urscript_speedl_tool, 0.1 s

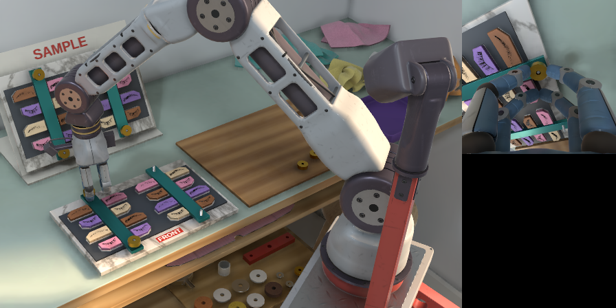R -239 1005 1238, 7 100 2, -31 0 95, 19, tips 19 -18 147, 18 17 146, -18 6 142, -18 -7 142. Base. Camera 1051, 3 59 81, 100 -5 0

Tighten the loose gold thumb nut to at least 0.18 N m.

speedl(in_tool([0.008, -0.032, -0.001, 0.23, 0.00, 2.09]), a=5)
rq_move(246)
set_thumb([0.000, 0.000, 0.000])
set_index([0.000, 0.000, 0.000])
set_middle([0.000, 0.000, 0.000])
set_ring([0.000, 0.000, 0.000])
set_base([0.000, 0.000, 0.00])
